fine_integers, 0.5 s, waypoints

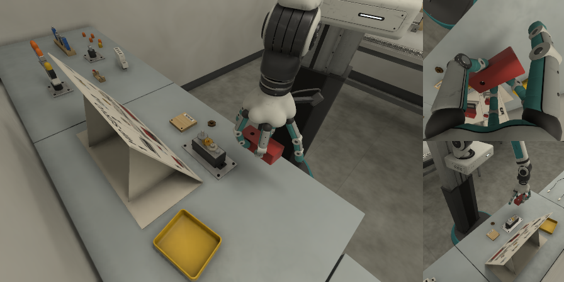R 504 50 963, 0 0 -100, 98 -18 0, 43, tips 0 -29 146, 90 -29 145, 17 25 146, -17 24 146, -90 -29 145. Base. Camera 862 157 1334, -57 -39 -73, -59 81 3
50426,5000,96270,24140,20042,-13,4320,0,-2894,14624,9048,-2931,14472,1703,2499,14562,-1673,2444,14597,-8971,-2941,14505,0,0,0

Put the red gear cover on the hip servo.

51366,-3910,96851,24125,20028,-214,2876,0,-347,13286,8905,-2905,14500,900,496,13562,-733,202,13409,-8935,-2940,14521,5,1,0
